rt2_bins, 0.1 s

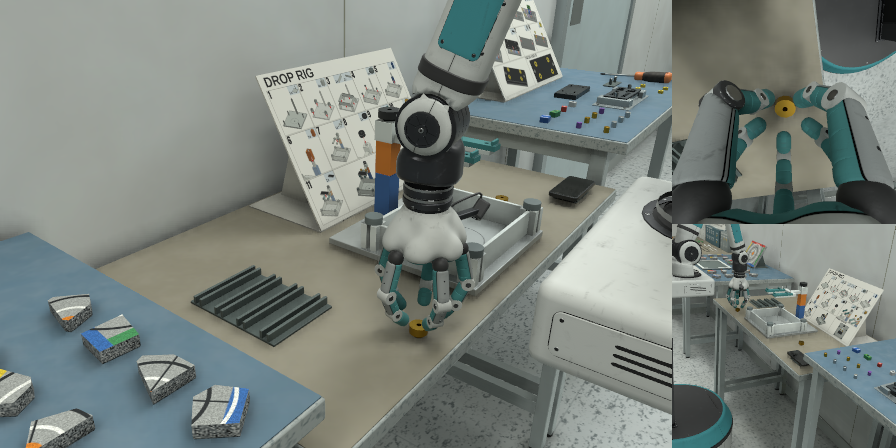R 357 54 42, 0 -1 -100, -33 94 -1, 41, tips 0 -29 147, 27 -9 146, 16 23 146, -17 23 146, -28 -9 146. Base. Camera 36 642 471, 56 -71 -42, -79 -62 0

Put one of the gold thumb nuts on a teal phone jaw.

0 128 128 123 128 128 128 188 128 128 128 128 128 128 128 128 128 128 128 128 128 128 128 128 128 128
